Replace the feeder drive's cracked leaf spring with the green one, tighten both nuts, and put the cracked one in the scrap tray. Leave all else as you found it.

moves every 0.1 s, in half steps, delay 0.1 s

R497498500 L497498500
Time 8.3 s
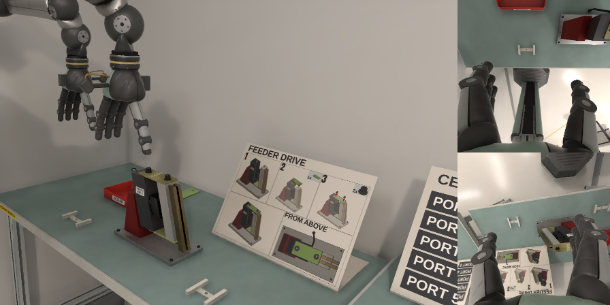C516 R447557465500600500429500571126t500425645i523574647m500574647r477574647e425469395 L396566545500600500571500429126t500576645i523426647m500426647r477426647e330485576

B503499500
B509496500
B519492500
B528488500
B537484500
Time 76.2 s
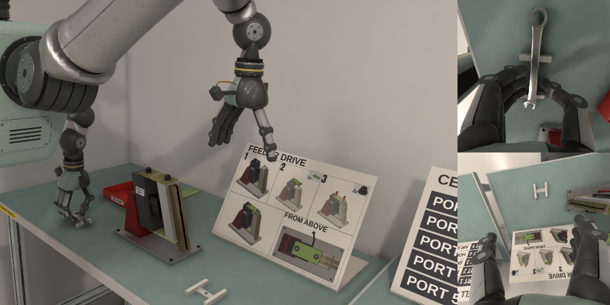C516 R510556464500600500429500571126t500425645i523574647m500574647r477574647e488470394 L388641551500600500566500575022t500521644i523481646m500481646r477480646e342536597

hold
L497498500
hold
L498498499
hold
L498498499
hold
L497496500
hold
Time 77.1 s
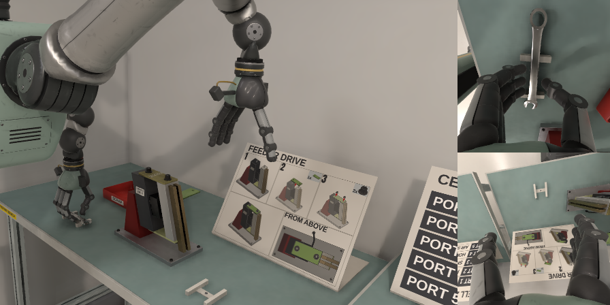C516 R510556464500600500429500571126t500425645i523574647m500574647r477574647e488470394 L388641551500600500566500575025t500523645i523479646m500479646r477479646e342536597

L498498499
hold
L498498499
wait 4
L500500500
L500502500
L500504500
L500504500500500497500
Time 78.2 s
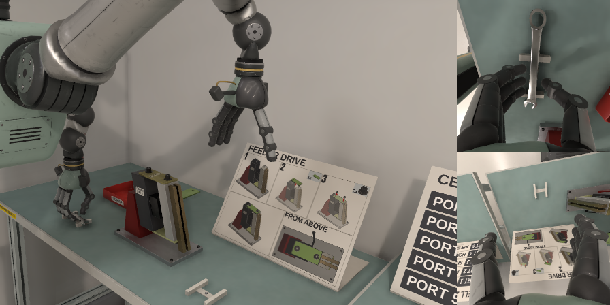C516 R510556464500600500429500571126t500425645i523574647m500574647r477574647e488470394 L388641551500600500566500575025t500523645i523479646m500479646r477479646e342535597

L500504497
L500504497
L500504497
L500504497
hold
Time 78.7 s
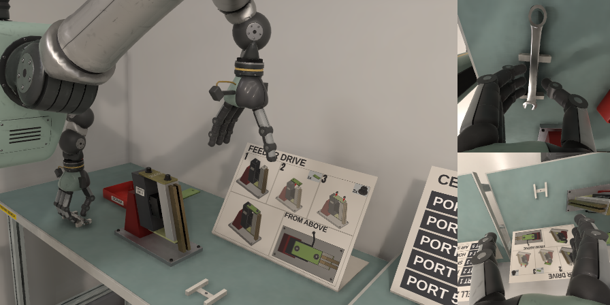C516 R510556464500600500429500571126t500425645i523574647m500574647r477574647e488470394 L388642551501600500566499575026t500523645i523479646m500479646r477479646e341536597

L500500500
hold
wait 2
Lt500497500i500503500m500503500r500502500
Lt500496500i500504500m500504500r500504500
Lt500496500i500505500m500504500
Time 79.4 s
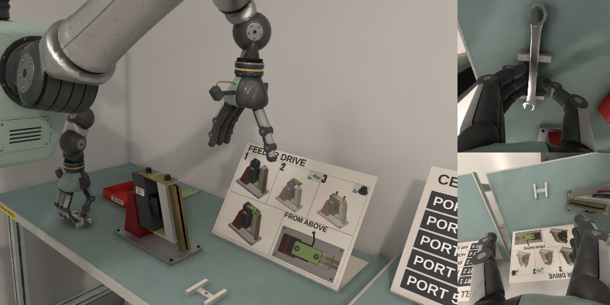C516 R510556464500600500429500571126t500425645i523574647m500574647r477574647e488470394 L389643551501600500566499575025t500522645i523479646m500480646r477479646e341537597

Lt500496500i500505500m500504500r500504500
Lt500496500i500505500m500504500r500504500
Lt500496500i500505500m500504500r500504500
Lt500496500i500505500m500504500r500504500
Lt500496500i500505500m500504500r500504500
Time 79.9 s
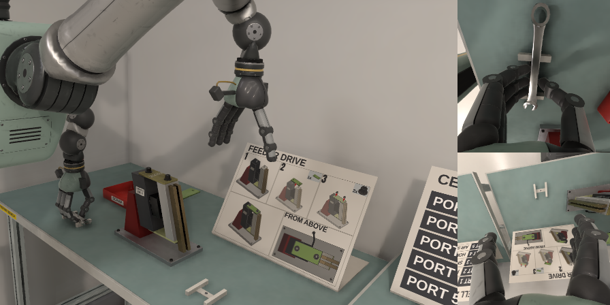C516 R510556464500600500429500571126t500425645i523574647m500574647r477574647e488470394 L389643551501600500566499575013t500517645i523486647m500485646r477485646e341537597

Lt500501500i500500499m500505500r500499500
Lt500495498i500502499m500502499r500502499
Lt500486494i500507497m500506497r500506497
Lt500477489i500511496m500509495r500511496
Lt500477488i500512495m500511495r500512495
Lt500478489i500512495m500512495
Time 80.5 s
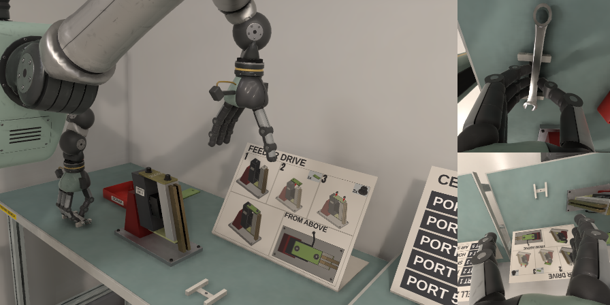C516 R510556464500600500429500571126t500425645i523574647m500574647r477574647e488470394 L389643551501600500566499575009t500514644i523488646m500488646r477487646e341537597

Li500513495
Lr500513495
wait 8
R498494499 L498496499
R498484499e502484504 L498484499e504484501
R498468499e502468504 L498468499e504466501
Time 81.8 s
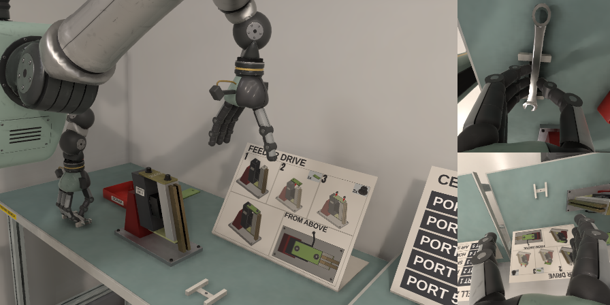C516 R510556464500600500429500570126t500425645i523574647m500574647r477574647e488470394 L388642551501600500566499575008t500513644i523488646m500488646r477487646e341537597

R497454498e500456503 L498454499e503456500
R497446498e498452503 L498444499e500452500
R496450499e499454504 L498450499e502454501
R497456500e501458506 L498456499e503458500
R498458499e502458504 L500458500e503460500
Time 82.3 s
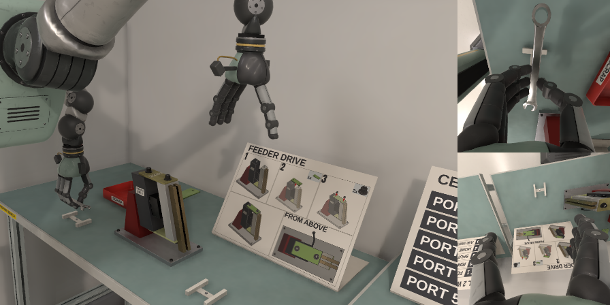C516 R510544464500600500429500570126t500425645i523574647m500574647r477574647e487459394 L388630550501600500566499575008t500513644i523488646m500488646r477487646e342525597

R498458499e502458504 L500458500e500460500
R498460499e502458504 L497460500e501460498
R497460498e502460504 L497460500e503462500
R497462498e502462504 L498462499e503462500
R498472499e506466505 L498472499e503468500
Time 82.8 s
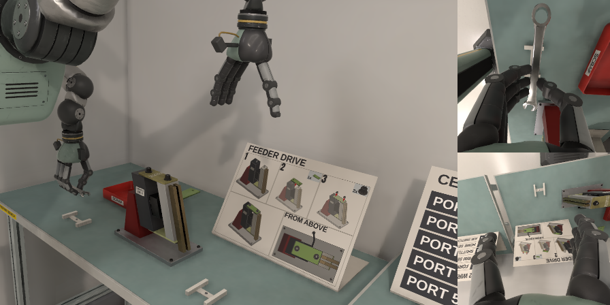C516 R510533464500600500429500571126t500425645i523574647m500574647r477574647e487448394 L389619551501600500566499575008t500513644i523488646m500488646r477487646e342514597

R498488499 L498488499
hold
hold
hold
hold
L498492499500502500500
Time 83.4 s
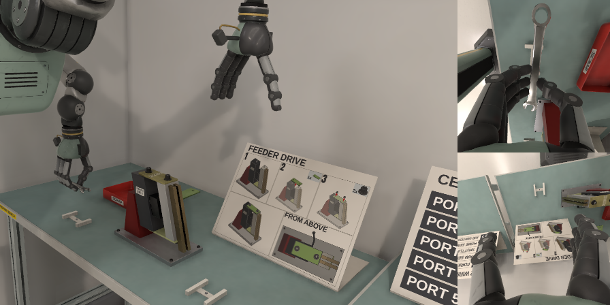C516 R510530464500600500429500571126t500425645i523574647m500574647r477574647e488444394 L389617551501600500566499575008t500513644i523488646m500488646r477487646e342510597

L501488496500506500500
L505480491500512500500
L510470487500518500500
L515458481502526501500
L518450476502530501500
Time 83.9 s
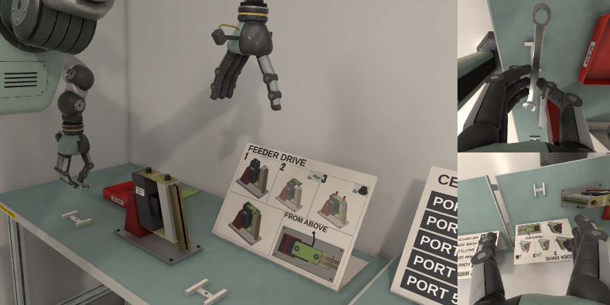C516 R510530464500600500429500571126t500425645i523574647m500574647r477574647e488444394 L390612549501600500572499569008t500513644i523488646m500488646r477487646e344508598

L520450478500532500500
L517454478499534502500t500480490m500513495
L517458478499534502500e544468496
L520460478500534500500e551456494
L520462480500534500500e552450492
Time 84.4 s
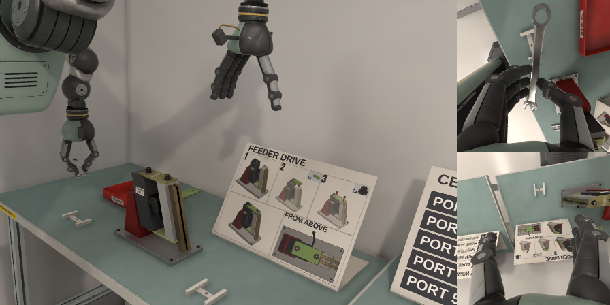C516 R510530464500600500429500571126t500425645i523574647m500574647r477574647e488444394 L395600543500600500590500544008t500513644i523488646m500488646r477487646e355501597

L519466479500534500500
L516476479500532500500
L515482481500532500500
L516486479500534500500
L519486479500534500500
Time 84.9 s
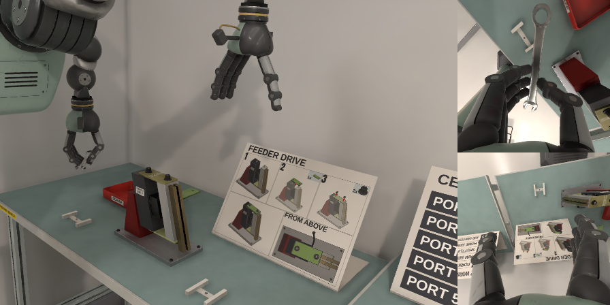C516 R510530464500600500429500571126t500425645i523574647m500574647r477574647e488444394 L401593538500600500599500514008t500514644i523488646m500488646r477487646e366493595

L522486482500534500500e535484487
L521488483500532500500
L521490483500532500500
L519490482500534500500e532476485
L521490483498534499500e536464480
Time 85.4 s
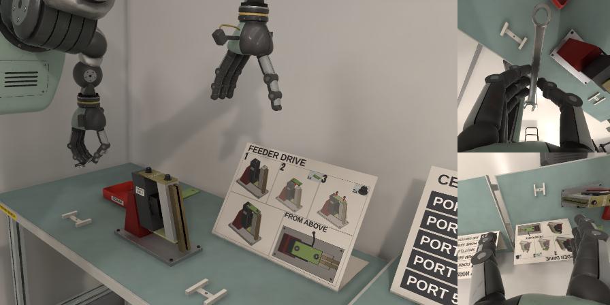C516 R510530464500600500429500571126t500425645i523574647m500574647r477574647e488444394 L407590533500600500598500483008t500514644i523488646m500488646r477487646e376489592

Re502496504 L520492480498534499500
L522494479500534500500
L520494480500534500500e530492481
L525490484500532497500
L523494483500532500500
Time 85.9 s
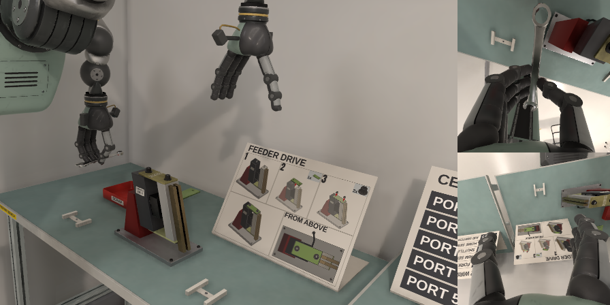C516 R510530464500600500429500571126t500425645i523574647m500574647r477574647e488444394 L413588528500600500588500452008t500514644i523488646m500488646r477487646e385484587

L523494483500534500500
L524492486500534500500
L522494484498532499500
L523496483498532499500
L522498482500534500500
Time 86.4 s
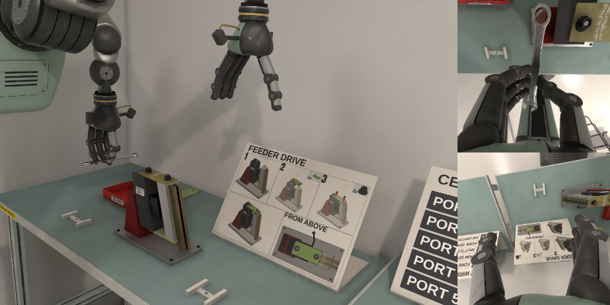C516 R510530464500600500429500571126t500425645i523574647m500574647r477574647e488444394 L421586524500600499569500427008t500513644i523488646m500488646r477487646e392482582

L521498483501532498500
L518498486501528498500
L516500489500522500500
L509500492498514499500
L504498495498508499500
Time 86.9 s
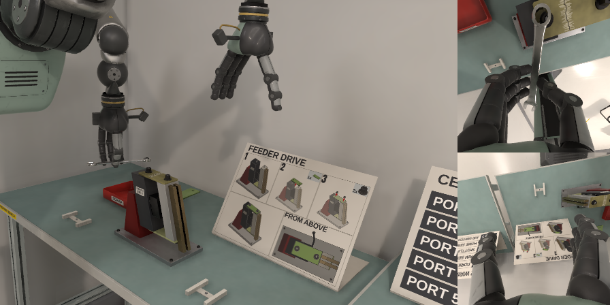C516 R510530464500600500429500571126t500425645i523574647m500574647r477574647e488444394 L427586520499600500546500411008t500513644i523488646m500488646r477487646e398482578

hold
L498498499
hold
hold
hold
hold
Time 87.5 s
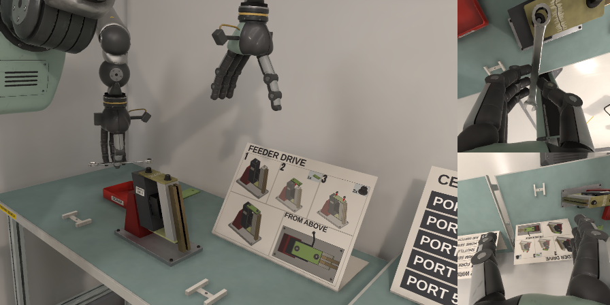C516 R510530464500600500429500571126t500425645i523574647m500574647r477574647e488444394 L428586519500600499543499410008t500513644i523488646m500488646r477487646e398482577

L496498502
L494496501
L494496501
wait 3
L497500500
hold
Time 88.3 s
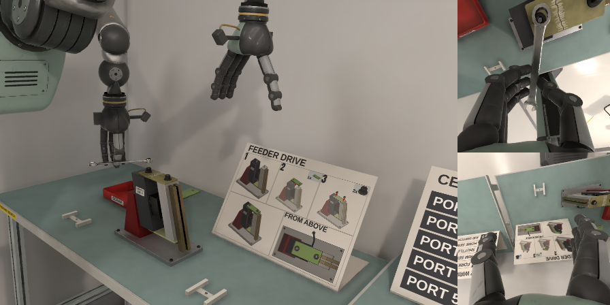C516 R510530464500600500429500571126t500425645i523574647m500574647r477574647e488444394 L428586519500600499543499410008t500513644i523488646m500488646r477487646e398481578

L497504500
L497506500500502500500
L497508500
L497510500
L497510500501500498500
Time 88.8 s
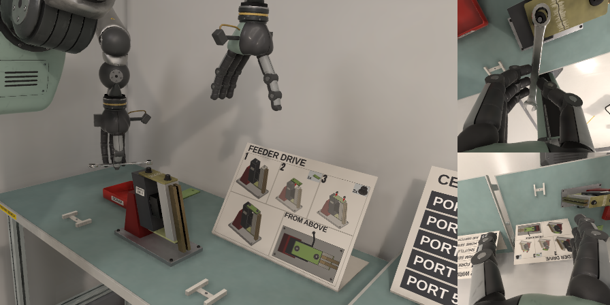C516 R510530464500600500429500571126t500425645i523574647m500574647r477574647e488444394 L428588519500600499542499409008t500513644i523488646m500488646r477487646e398483578

L497508500e506500495
L494508501500502500500
L494510501
L494510501
L497504500
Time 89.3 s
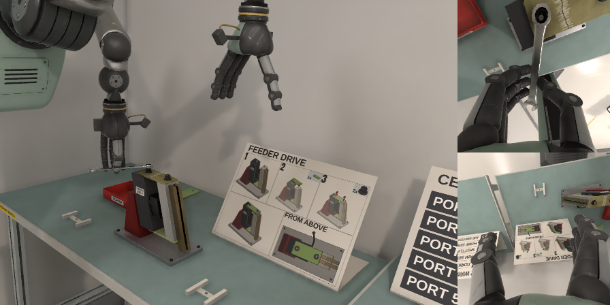C516 R510530464500600500429500571126t500425645i523574647m500574647r477574647e488443394 L427591519500600500541500409008t500513644i523489646m500488646r477487646e399484577

Lt500481491i500513494m500513494
L497500500
hold
hold
hold
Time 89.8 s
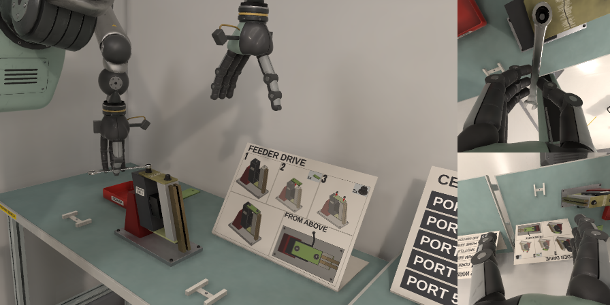C516 R510530464500600500429500571126t500425645i523574647m500574647r477574647e488443394 L427592520500600500541500409008t500514644i523489646m500488646r477487646e399485577

hold
L498500499
L498502499
hold
L499502502
hold
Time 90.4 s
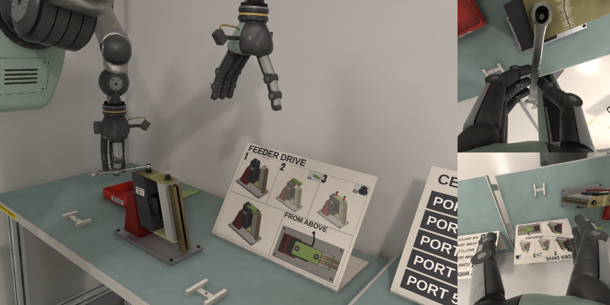C516 R510530464500600500429500571126t500425645i523574647m500574647r477574647e488443394 L427592519500600500541500409008t500514644i523489646m500488646r477487646e400485577

L497502500
L497502500
L497502500
L497502500
hold
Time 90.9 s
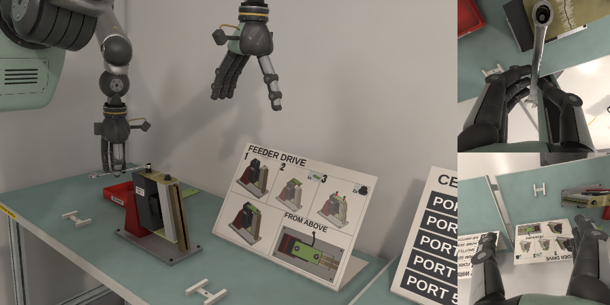C516 R510530464500600500429500571126t500425645i523574647m500574647r477574647e488443394 L428593520500600499541500409008t500514644i523490646m500488646r477487646e400485577

L496502499
L497502500t500484491i500507498m500507498r500508497
L497502500t500489494m500507498
L497502500t500489494r500502500
Li500502500m500509497r500503500
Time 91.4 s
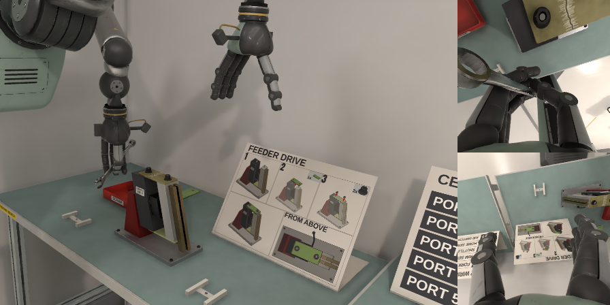C516 R510530464500600500429500571126t500425645i523574647m500574647r477574647e488443394 L428594520500600499541500409000t500501639i523501642m500492644r477498642e400486577

Lt500490495m500510497
Lt500490495i500502500r500504499
Lt500489494m500511496
Li500502500r500504499
Li500502499m500512495r500505498
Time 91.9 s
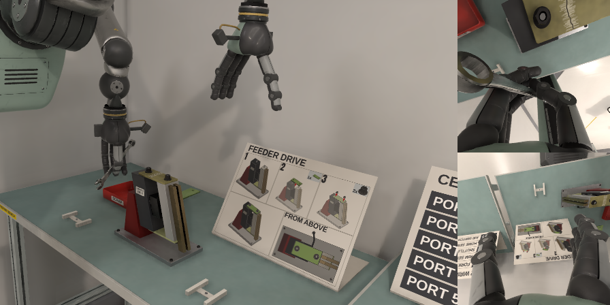C516 R510530464500600500429500571126t500425645i523574647m500574647r477574647e488443394 L428594520500600499541500409000t500500640i523503642m500492645r477498643e400486577

L493500502t500488493i500502499
L492500504499500502500
L487498507495496504500
L481498511491494505500i500502500
L472498519487492507500
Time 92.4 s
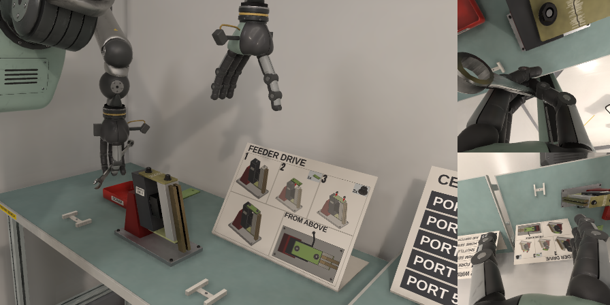C516 R510530464500600500429500571126t500425645i523574647m500574647r477574647e488443394 L426594521498600497543498410000t500500640i523504641m500492646r477499643e398487579

L465500526484490511500
L463502532484488511500m500513495r500505498
L464504533487484507500
L464508533491482505500
L461514533493480502500t500488493
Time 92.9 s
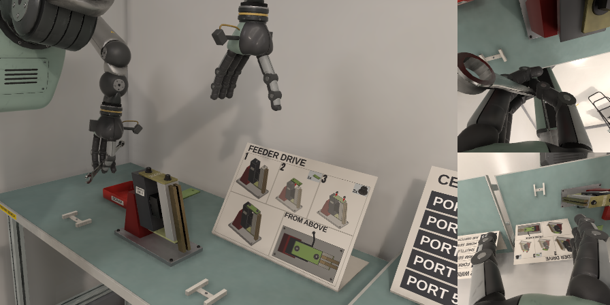C516 R510530464500600500429500570126t500425645i523574647m500574647r477574647e488443394 L417595528491598483554490416000t500500640i523505642m500492646r477499643e383489589

L461520533495480504500
L460524535495478504500
L463526535496478502500i500502499
L463526532494478501500e442514516
Re501498506 L465530531497478500500r500505498
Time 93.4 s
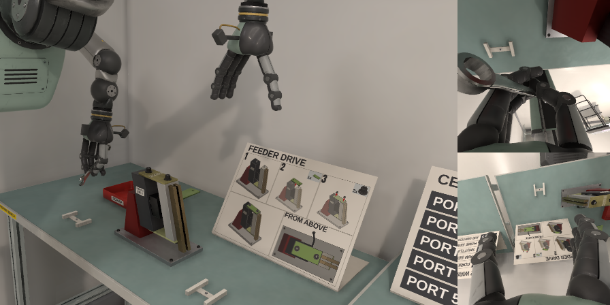C516 R510530464500600500429500571126t500425645i523574647m500574647r477574647e488443394 L407602537493597477569488429000t500500640i523505642m500492646r477499643e366494595

L467532533500476500500
L470536529500476500500e448522508
L472532529501476498500
L471540528500476500500t500487493
L472542529500476500500e442540500
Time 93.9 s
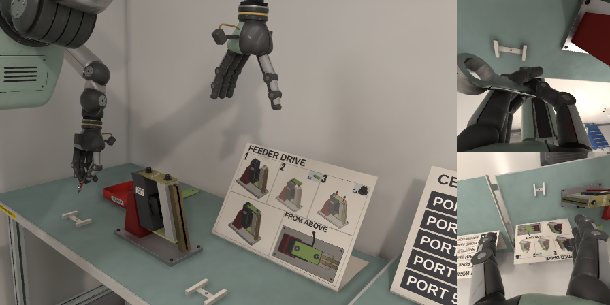C516 R510530464500600500429500571126t500425645i523574647m500574647r477574647e488442394 L399611546498597475584488447000t500500640i523505641m500492646r477499643e351499598

L475540529501476498500
L474540528500476500500t500487492m500514494
L475536529500476500500i500502500r500506498
L474534528501474498500
L474530528501474498500
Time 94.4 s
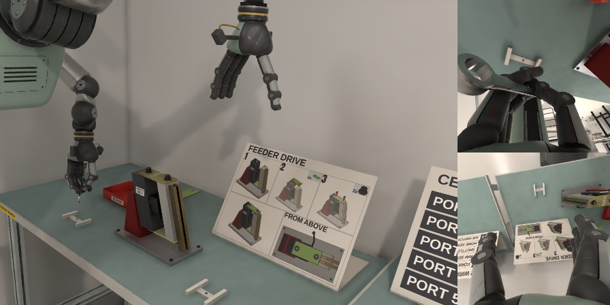C516 R510530464500600500429500571126t500425645i523574647m500574647r477574647e488443394 L393622554504597475594487467000t500500641i523506642m500492646r477499644e338507597

L475524529500476500500m500515494
L474520530502476501500r500506497
L473518532503476500500
L471516531503476500500t500486492i500502499
L472514529502476501500
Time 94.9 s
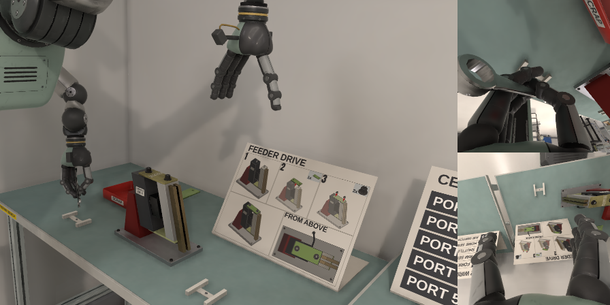C516 R510530464500600500429500571126t500425645i523574647m500574647r477574647e488443394 L386629562510597477599488490000t500500641i523506642m500492647r477500644e327509595

L474514528502476501500e465512490
L474514530503476502500
L473514532503476502500
L474512533504474501500
L474512533503474500500
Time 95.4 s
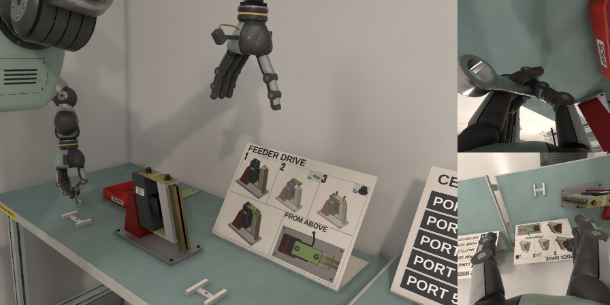C516 R510530464500600500429500570126t500425645i523574647m500574647r477574647e488443394 L379633571512598482599490512000t500499641i523506642m500492647r477500644e317511593

L476510534502476501500m500516493r500507497
L475510532502476501500
L473510535503476502500
L471508534503476502500t500486491
L470506535504476501500
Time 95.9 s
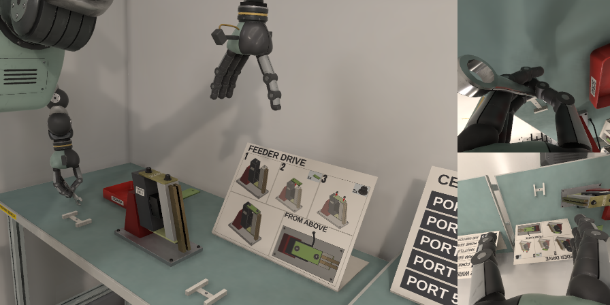C516 R510530464500600500429500571126t500425645i523574647m500574647r477574647e488443394 L372637581515598487593491535000t500500641i523506642m500492647r477500644e311511591

L474502528503480500500
L480500522502482501500
L488498516502486501500
L494498511
L498498506500498500500
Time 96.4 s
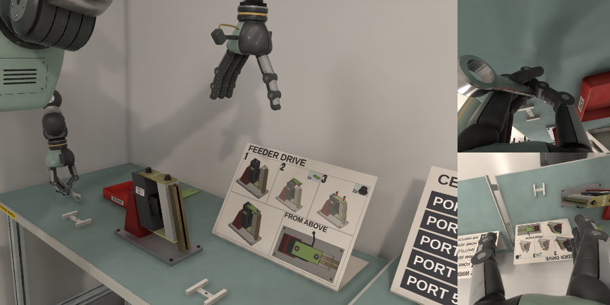C516 R510530464500600500429500571126t500425645i523574647m500574647r477574647e488443394 L367638587516598491586491549000t500499641i523506642m500492647r477500644e306510589

L500498500500498500500
L500498497
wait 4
L500498497
hold
L501498498
L501498498
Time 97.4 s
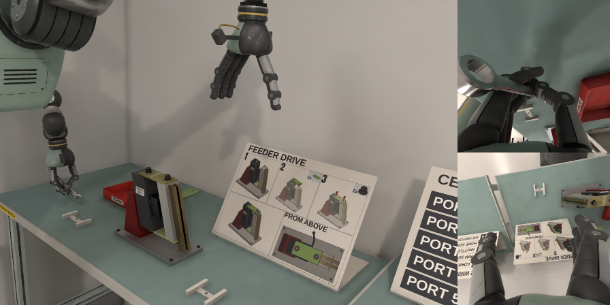C516 R510530464500600500429500571126t500425645i523574647m500574647r477574647e488443394 L367638588516598491586491550000t500499641i523506642m500492647r477500644e306510589

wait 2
L498500499
L498502499502500501500
L498502499
L500504497500500503500
L500506497502500504500
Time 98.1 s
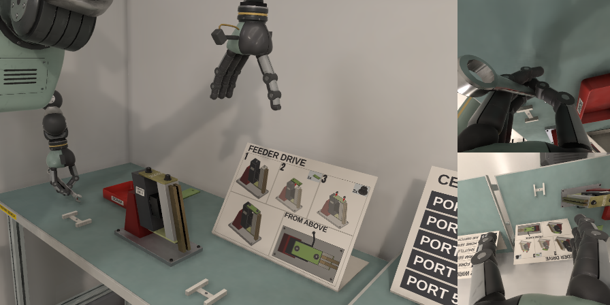C516 R510530464500600500429500571126t500425645i523574647m500574647r477574647e488443394 L367638588515599492586491550000t500499641i523506642m500492647r477500644e307510589

L498508496504500505500
L498510496504500505500
L500508497502500504500
L500508497502500504500i500502499
L500508497r500505498
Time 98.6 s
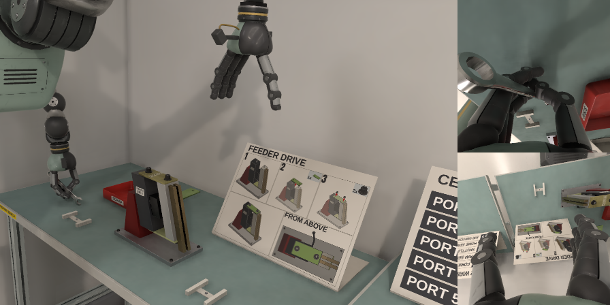C516 R510530464500600500429500571126t500425645i523574647m500574647r477574647e488443394 L367641587511599494586494550000t500499641i523507641m500492647r477502643e310512590

L501504498502500501500i500502499
L500502500502500501500r500502499
hold
hold
Lt500487492
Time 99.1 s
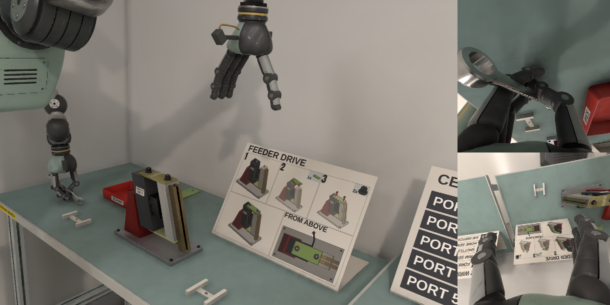C516 R510530464500600500429500571126t500425645i523574647m500574647r477574647e488443394 L367642587509599495586495550000t500498640i523508641m500492647r477504642e312513590

hold
Lt500490494m500513495
Lt500497498m500505498r500501500
Lt500501500i500499500m500500499r500499500
Lm500500499
Lt500501500i500498500m500500499r500498500
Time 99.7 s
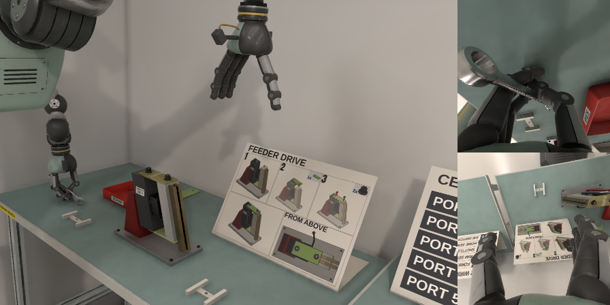C516 R510530464500600500429500571126t500425645i523574647m500574647r477574647e488443394 L367642587509599495586495550000t500499641i523508641m500490648r477504643e312513590

Lt500501500i500498500
Lt500503500i500496501m500498500r500497500
Lt500509502i500488503m500495500r500491502
Lt500512503i500484505r500488503
Lt500513503i500485504m500498499r500488503
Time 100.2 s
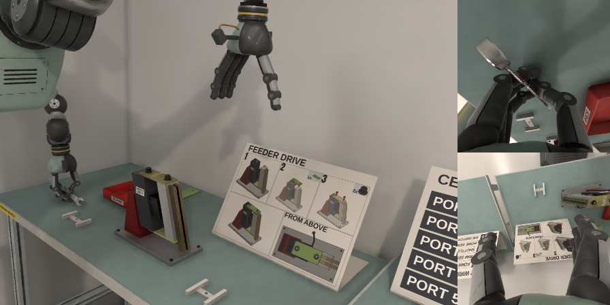C516 R510530464500600500429500571126t500425645i523574647m500574647r477574647e488443394 L367642587509599495586495550000t500504642i523501642m500486647r477498643e312513590

Lt500513503i500489503r500491502
Lt500508502i500493502
Lt500503501i500495501m500501500r500497501
Li500496501
hold
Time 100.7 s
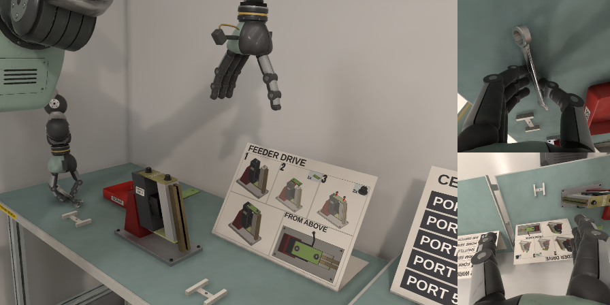C516 R510530464500600500429500571126t500425645i523574647m500574647r477574647e488443394 L367642587509599495586495550013t500517645i523486647m500486647r477487646e312513590

hold
hold
L498498499500498500500t500501500m500499500r500498500
L498498499500498503500t500504500i500496500m500495500r500495500
L498500499502496504500t500508500i500492499m500492500r500492500
